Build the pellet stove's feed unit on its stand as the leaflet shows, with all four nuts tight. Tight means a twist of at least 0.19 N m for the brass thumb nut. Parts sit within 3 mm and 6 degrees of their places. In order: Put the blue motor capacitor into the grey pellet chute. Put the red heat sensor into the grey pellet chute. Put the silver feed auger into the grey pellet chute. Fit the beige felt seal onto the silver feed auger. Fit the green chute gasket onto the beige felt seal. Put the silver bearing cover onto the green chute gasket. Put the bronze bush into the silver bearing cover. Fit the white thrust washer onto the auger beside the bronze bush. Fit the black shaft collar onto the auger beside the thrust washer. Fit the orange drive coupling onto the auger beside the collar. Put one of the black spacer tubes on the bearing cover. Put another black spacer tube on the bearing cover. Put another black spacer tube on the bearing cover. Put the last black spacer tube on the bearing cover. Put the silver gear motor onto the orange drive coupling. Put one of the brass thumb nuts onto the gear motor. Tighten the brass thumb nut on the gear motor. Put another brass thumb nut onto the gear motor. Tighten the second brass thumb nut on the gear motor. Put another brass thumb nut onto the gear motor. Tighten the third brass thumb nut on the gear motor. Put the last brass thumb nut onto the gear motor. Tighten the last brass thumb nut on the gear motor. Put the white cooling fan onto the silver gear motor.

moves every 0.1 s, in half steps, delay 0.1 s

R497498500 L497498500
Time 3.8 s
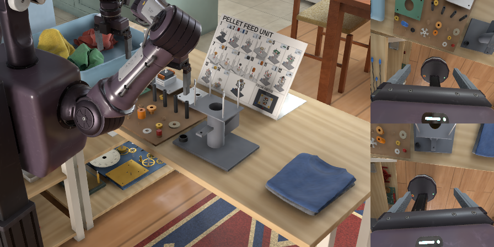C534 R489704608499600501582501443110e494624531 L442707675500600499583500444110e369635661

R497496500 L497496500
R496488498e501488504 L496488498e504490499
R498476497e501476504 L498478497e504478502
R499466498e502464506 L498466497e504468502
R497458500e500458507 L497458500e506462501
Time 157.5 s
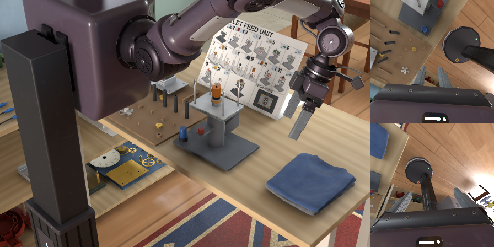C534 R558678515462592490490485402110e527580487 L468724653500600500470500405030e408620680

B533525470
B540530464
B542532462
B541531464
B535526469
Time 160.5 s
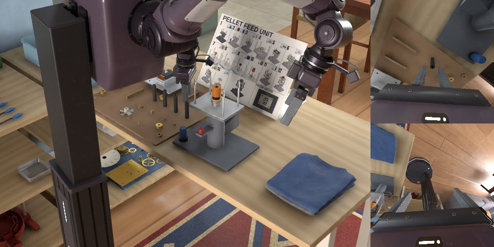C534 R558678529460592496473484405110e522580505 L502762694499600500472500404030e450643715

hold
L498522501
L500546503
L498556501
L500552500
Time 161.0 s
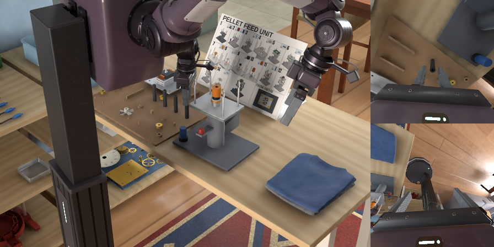C534 R559678529460592496473484405110e522580505 L502771694499600500472500404030e453648713

L499538498
L499524498e500522493
L497510500
L496502501
hold
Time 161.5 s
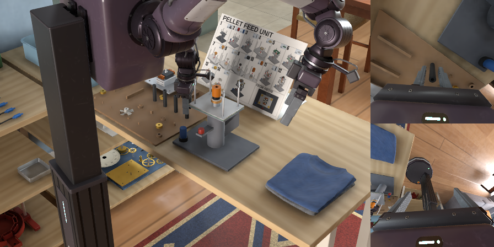C534 R558678529460592496473484405110e522580505 L502777694499600500472500404030e453653711

L498498501499500498477
hold
hold
hold
hold
L498500501
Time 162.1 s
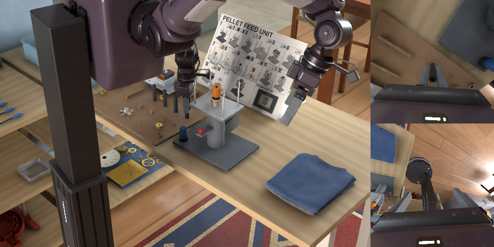C534 R559678529460592496473484405110e522580505 L503777694500600500472500404015e453653712

hold
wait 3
L497476500
L498450501502502499500
L504428502500512500500
L516412501500522500500
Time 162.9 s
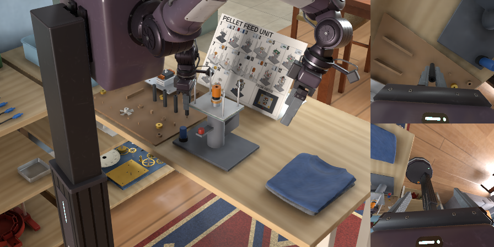C534 R559678529460592496473484405110e523580505 L503770694500600500471500404014e450648714

L530404497500528500500e514448505
L542406494501530502500
L553408484501532502500
L558410474500532500500
L559414466500532500500
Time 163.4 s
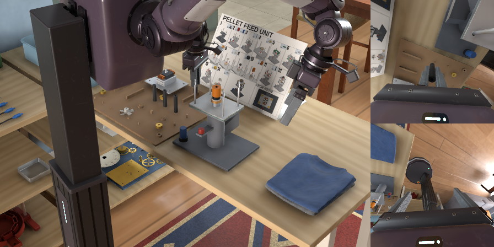C534 R559678529460592496473484405110e523580505 L514744692500600501445501416014e455635714

L556418458498532501500e553456478
L555422450500532500500
L552426442500532500500
L549434432500532500500
L547438426500530500500e562456452
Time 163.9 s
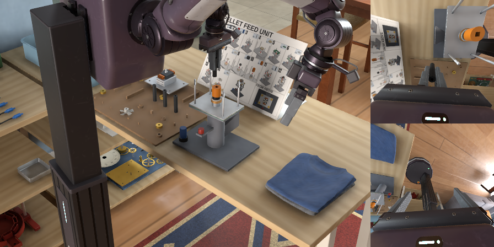C534 R559678529460592496473484405110e523580505 L530723678500600501423500437014e469624707

L542446422500530500500e561448445
L535456422500530500500
L527468425500526500500
L519478431500522500500
L516486444499518498500
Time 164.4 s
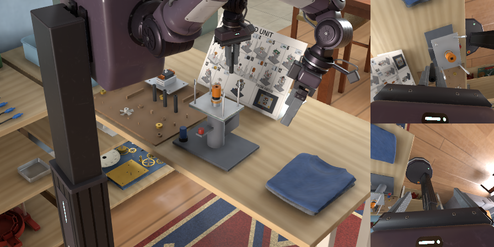C534 R559678529460592496473484405110e522580505 L541711657500600501409500460014e483616694

L513496453499514498500
L508502467499510498500
L503504478500508500500
L500504490
hold
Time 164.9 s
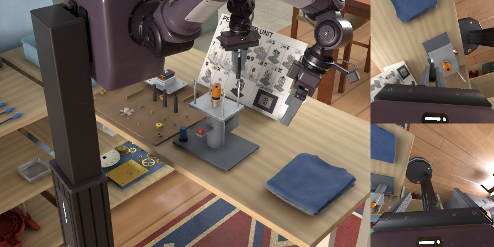C534 R559678529460592496473484405110e522580505 L544711647500600501405500470014e487616689

hold
hold
hold
hold
L497502500
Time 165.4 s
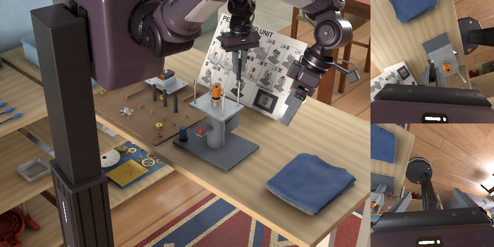C534 R559678529460592496473484405110e522580505 L544711647500600501405500470014e487616689

L497506500
L497508500
L497506500
L497504502
L497504502
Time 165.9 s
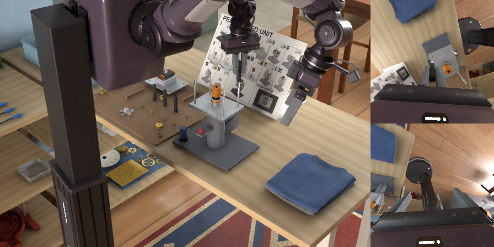C534 R559678529460592496473484405110e522580505 L544713647500600501405500470014e488617688

L497504500
L498504501
hold
L498500504
L494502505
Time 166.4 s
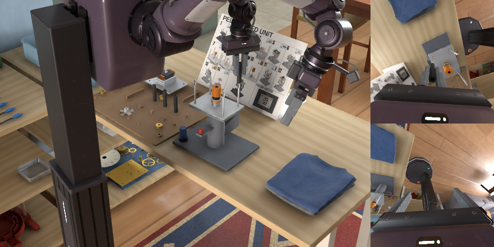C534 R559678529460592496473484405110e522580505 L545714647500600501405500470014e488618688

hold
L492504503
L493504500
L494504499
L496504501
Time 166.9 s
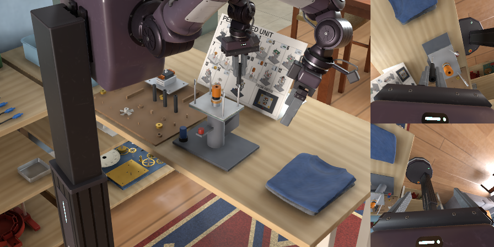C534 R559678529460592496473484405110e522580505 L544715647501600501405501470014e488619689

hold
L495500504
L495500504
hold
hold
L495518504
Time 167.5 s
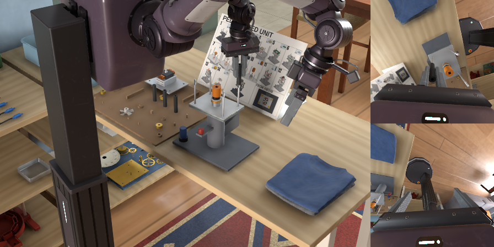C534 R559678529460592496473484405110e522580505 L544715647500600500405501470014e488619689

L495538504
L495556504
L497564502
L495558504
L494546502
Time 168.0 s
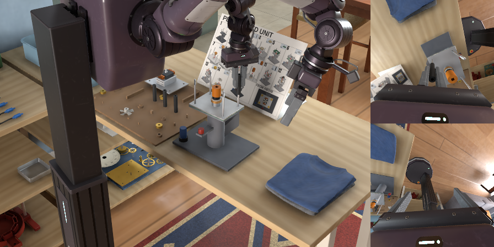C534 R559678529460592496473484405110e522580505 L544728647500600501405500470014e490627687

L494532502
L495522504
L494516502
L494512502
L494510502
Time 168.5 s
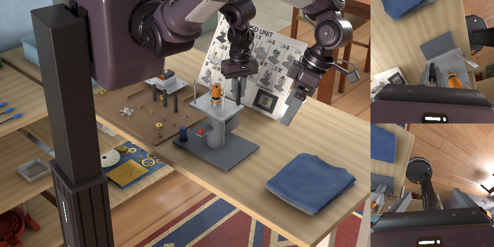C534 R559678529460592496473484405110e522580505 L544735647500600501405500470014e491631686

hold
L494502502
hold
hold
L496498501
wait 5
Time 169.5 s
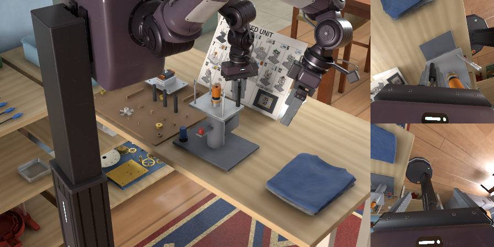C534 R559678529460592496473484405110e522580505 L544736647500600501405500470014e491631686

hold
hold
L496498501500500500514
L496498501500500500511
hold
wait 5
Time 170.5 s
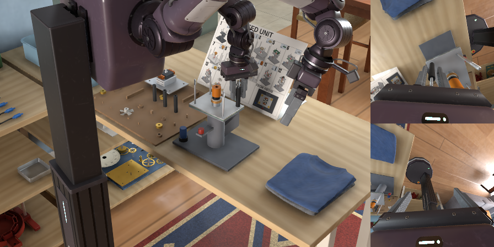C534 R559678529460592496473484405110e522580505 L544736647500600501405500470025e491631686

hold
L497494500
L496472501
L495446504
L495420504500498500500
L494406505500492500500e487448510
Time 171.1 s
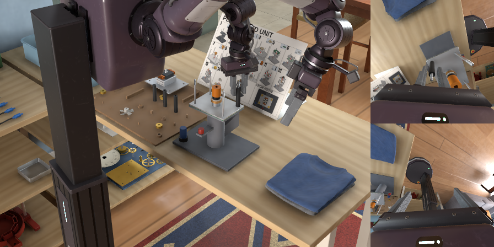C534 R559678529460592496473484405110e522580505 L544728647500600501405500470025e490625688

L491418519500484500500e481440511
L487442540500476500505e474452519
L479472565500470500500e467480532
L470498584498466501500e456502548
L465522591498462501500e454516549
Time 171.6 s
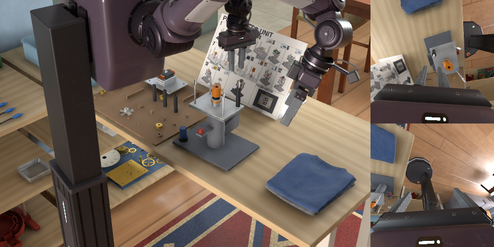C534 R559678529460592496473485405110e522580505 L541712658500600501413501451025e480616697

L461536589500462500500e456520542
L457546579500462500500
L455550573500462500500
L451554571500462500500
L448558568500462500500
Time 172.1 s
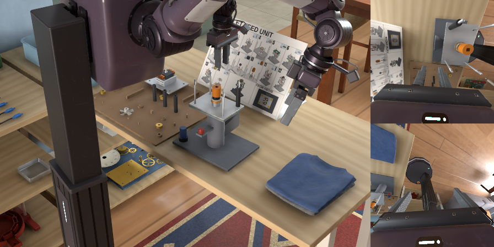C534 R559678529460592496473484405110e522580505 L530724680500600500436500423030e467624708

L445562563500462500500
L443564557502462499500
L439566552502462499500e457528519
L437566546500462500500
L435564540500462500500
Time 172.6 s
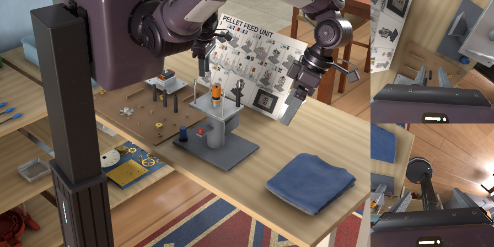C534 R559678529460592496473484405110e522580505 L515742696499600500468500405030e453633715

L431564534500462500500
L429564528500462500500
L429562522500464500500
L437552516502470499500
L453536510502478499500
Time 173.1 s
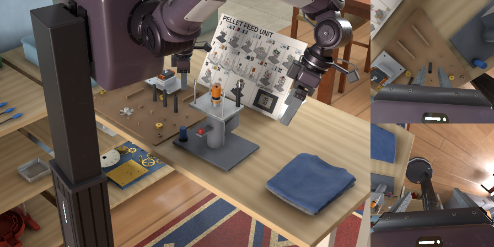C534 R558678529460592496473484405110e522580505 L496759704499600500503500400030e440641717

L474518502499488498500
hold
L499498498500500500500
hold
L500502500
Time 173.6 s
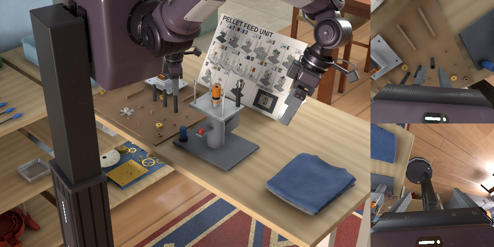C534 R559678529460592496473484405110e523580505 L492763705499600500511500401030e438643717

L499522498
L498544497
L498554497
L499552498
L499540498
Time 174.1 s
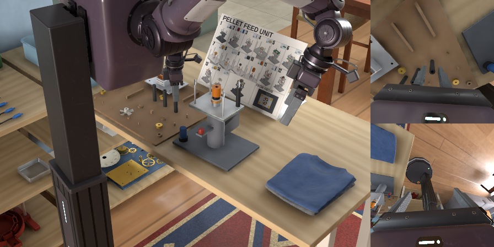C534 R558678529460592496473484405110e523580505 L492773705499600500511500401030e442649716

L497524500
L498510501
hold
hold
L497498500502500499477
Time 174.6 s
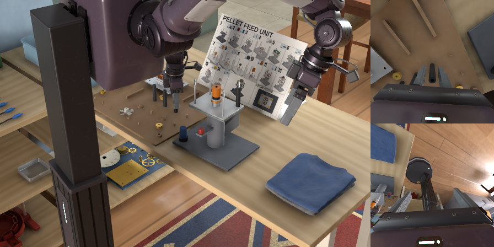C534 R558678529460592496473484405110e522580505 L492777705499600500511500401030e443651715

hold
L497498500500500500500
hold
hold
hold
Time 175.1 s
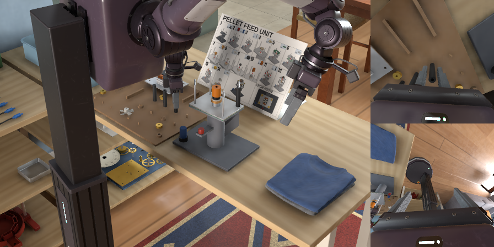C534 R559678529460592496473484405110e523580505 L492777705500600500511500401014e443651715

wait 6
L500500500
hold
hold
L500480500
L502456499
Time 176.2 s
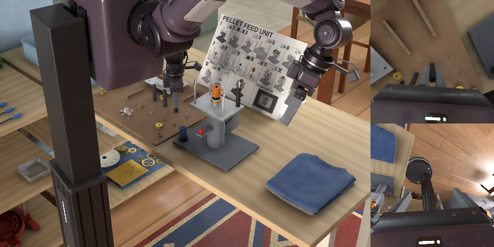C534 R559678529460592496473484405110e523580505 L492776705499600500511500401013e443650715

L504432492
L511418484
L523414471
L534416458
L539418451
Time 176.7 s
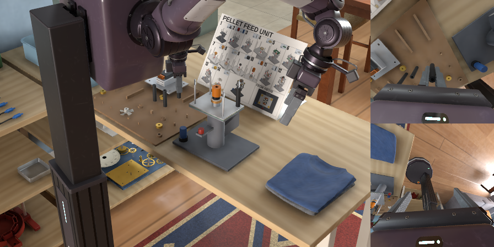C534 R558678529460592496473484405110e523580505 L497755699500600500511500401013e439642717

L543418451500498500500
L543420451e539468496
L540420450
L538420450
L538420450
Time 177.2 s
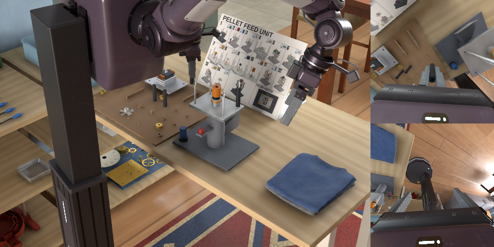C534 R559678529460592496473484405110e523580505 L509733685500600500512500401013e449634716

L534424452e547456486
L532428456498498501500e550436480
L529436461e547432476
L525448464e540438473
L519460466e532460476
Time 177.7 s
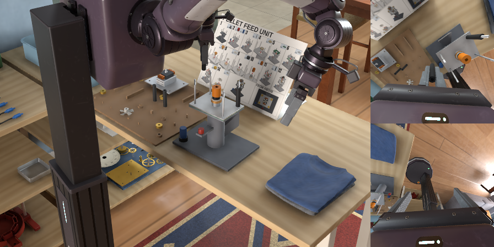C534 R559678529460592496473484405110e523580505 L519714674500600500513500401013e460618711

L516472471e525482484
L511490477e522498489
L507502482e520502490
L503504490
hold
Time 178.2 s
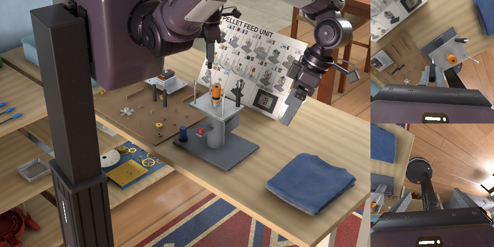C534 R559678529460592496473484405110e522580505 L522712668499600500513500401013e465616708

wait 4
L496498501
hold
hold
L496500501
L496502501502500496500
L496506501502500493500
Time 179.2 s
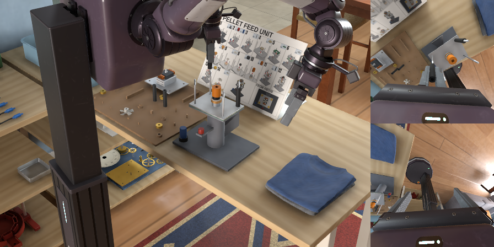C534 R559678529460592496473484405110e522580505 L522712668501600500513500401013e465616708

L496506501
L496506501
L497506500
L497504500
L499504498
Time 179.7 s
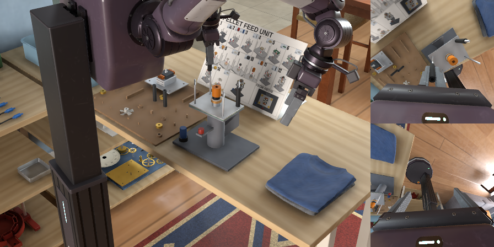C534 R559678529460592496473484405110e523580505 L522713668502600501513501401013e465617708

hold
L498504501
L498504504
hold
L495502504
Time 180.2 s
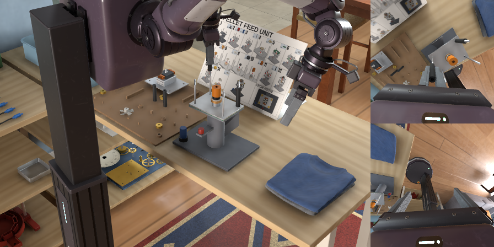C534 R559678529460592496473484405110e523580505 L522713668502600501512500401013e465617708

L494504502
L494504499
hold
L496502498
L497504500
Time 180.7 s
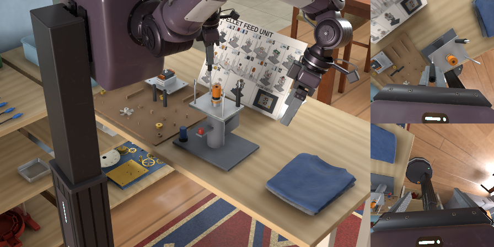C534 R559678529460592496473484405110e523580505 L522713668503600501513501401013e464617708

hold
hold
L498502501
L503502500
hold
L499502506
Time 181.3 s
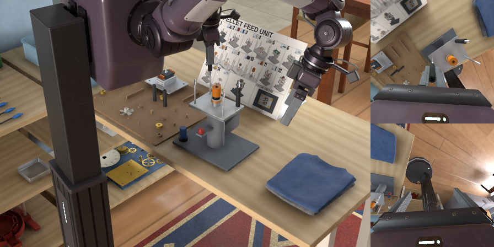C534 R559678529460592496473484405110e523580505 L522714667502600501513501401013e465618708

L495500506
L492502506
L488504504
L487504502
L488504501
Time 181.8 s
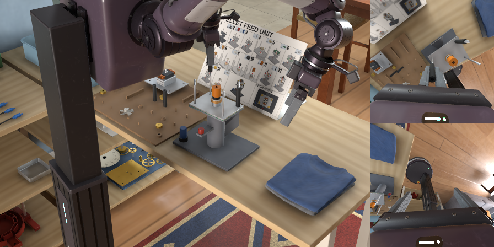C534 R559678529460592496473484405110e522580505 L522714668504600500512500401013e464618709

L490504497
L493502498
L494502502
L495502504
hold
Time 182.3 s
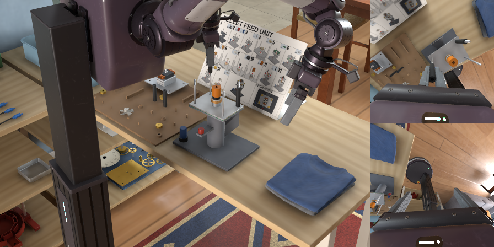C534 R559678529460592496473484405110e522580505 L522715667503600501513500401013e464618709

hold
hold
L494502502
L494504502
L494504502
hold
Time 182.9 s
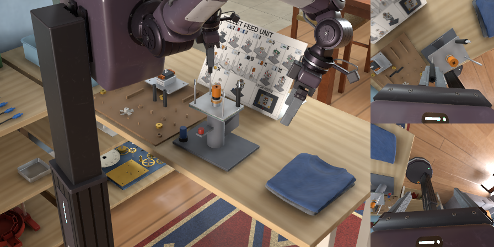C534 R559678529460592496473484405110e522580505 L522715667503600501513500401013e465619709

L494502502
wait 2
L494518502
L494538502
L494556502
L495564504
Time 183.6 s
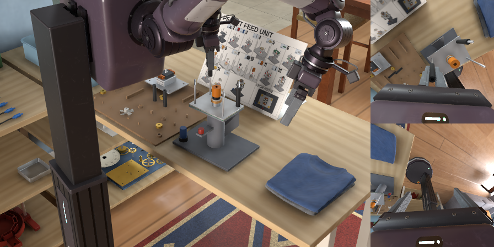C534 R559678529460592496473484405110e522580505 L522721667503600501513500401013e466623708

L495558504
L494546502
L494532502e509514496
L494522502e508506497
Re506502505 L494516502
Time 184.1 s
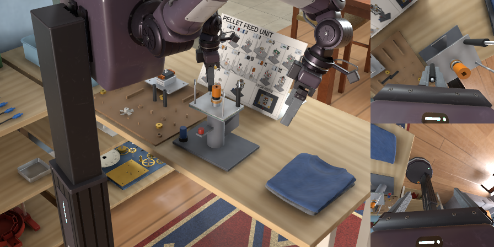C534 R559678529460592496473484405110e523580505 L522734667503600501513500401013e469629707

L494514502
L494510502
hold
L494502502
hold
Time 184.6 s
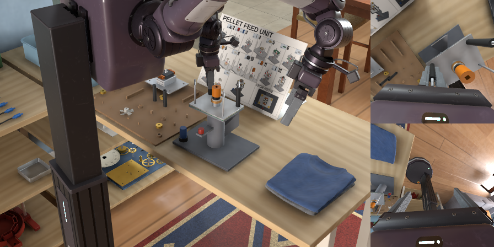C534 R559678529460592496473484405110e522580505 L522736667503600501513501401013e469631707

hold
hold
L496498501
hold
hold
hold
L496498501500500500515
L496498501500500500512
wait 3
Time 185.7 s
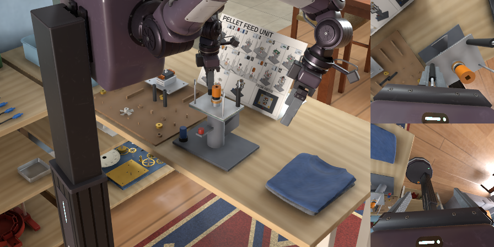C534 R559678529460592496473484405110e522580505 L522737667502600501513501401025e469631707

hold
hold
hold
hold
L497472502
L495444504
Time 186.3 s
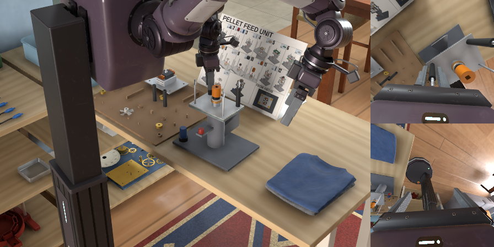C534 R559678529460592496473484405110e522580505 L522734668502600501513501401025e469629707

L494420502499498498500
L494412502500496500500
L490436517500490500500e479464505
L481472534498482501500
L466508558498474501500
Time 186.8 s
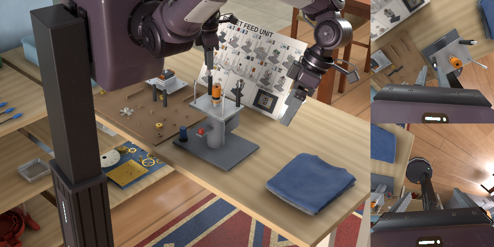C534 R559678529460592496473484405110e522581505 L520717671503600501520500402025e461621710

L454534576498466501505
L447550579500462503500
L447556574501462502500e445526520
L447558569500462500500e449522515
L446558565500462500500
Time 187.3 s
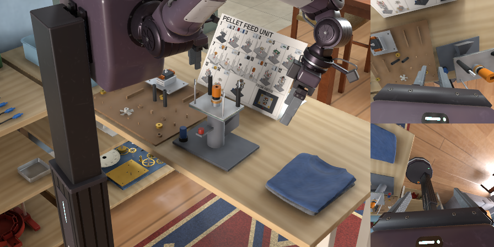C534 R558677529460592496473484405110e522580505 L507730691501600500553500415030e445628717

L443562564500462500500
L442566563498464501500
L442566560500462500500e452542503
L442568556500462500500
L442570550500464500500
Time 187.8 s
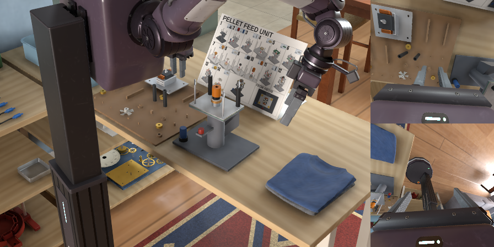C534 R558678529460592496473484405110e522580505 L491749708500600500579500439030e431637718

L446570542500466500500
L455560530500470500500
L469546518499478498500
L484524509499488498500
hold
